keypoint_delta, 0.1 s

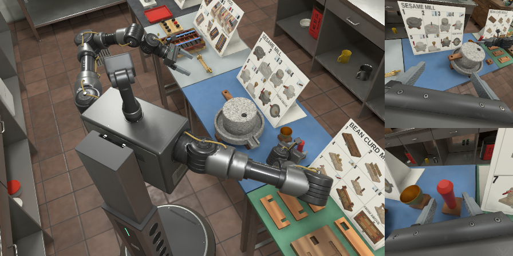R 383 1306 929, 61 54 58, 69 0 -72, 62. L -97 1070 1278, 81 57 -9, -11 0 -99, 110. Base. Camera 1370, -6 77 64, 100 8 0

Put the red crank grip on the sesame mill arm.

R510509509501500500501500500 L500500500 B500500500
